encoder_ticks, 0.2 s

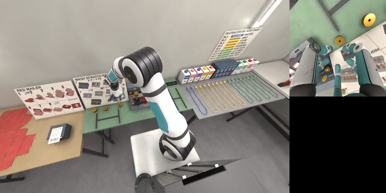R joints -30 33 103 -3 41 31, 543 270 129, 7 0 -100, 100 3 7, 52, tips 0 -34 146, 32 -10 146, 20 27 146, -20 27 146, -32 -10 146. Torso joints 721. Base. Head -14 54. Camera 12 171 837, 56 -15 -81, -25 -97 0
1707,2423,3216,2012,2510,2399,52,0,-34,146,32,-10,146,20,27,146,-20,27,146,-32,-10,146,721,0,0,2048,1885,2667

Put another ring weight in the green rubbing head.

1694,2489,3193,2011,2465,2412,52,0,-34,146,32,-10,146,20,27,147,-20,28,146,-33,-10,146,721,0,0,2048,1885,2667
